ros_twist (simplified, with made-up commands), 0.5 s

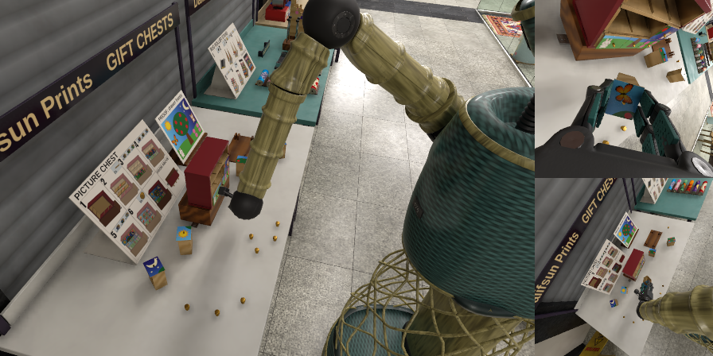R 662 -174 148, 8 -70 -71, -69 -55 47, 45. Base. Camera 621 647 987, -3 -75 -66, -100 0 5

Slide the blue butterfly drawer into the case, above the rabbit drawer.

twist: {linear: {x: -0.020, y: -0.034, z: 0.007}, angular: {x: -0.47, y: 0.13, z: 0.54}}
gripper: {position: 0.036}
cmd_vel: {linear: {x: 0.000, y: 0.000}, angular: {z: 0.000}}
